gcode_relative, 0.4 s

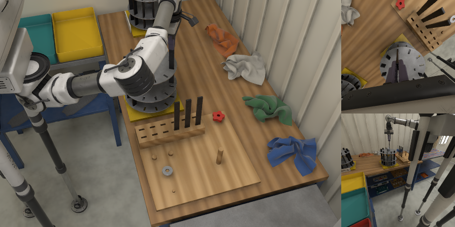R 685 239 1132, 0 0 -100, -30 -95 0, 5. Base. Camera 615 -806 1987, 4 64 -77, 100 -7 0

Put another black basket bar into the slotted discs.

G91 G1 X0.2 Y0.0 Z-36.4 A0.0 B0.0 C0.0 S0.5
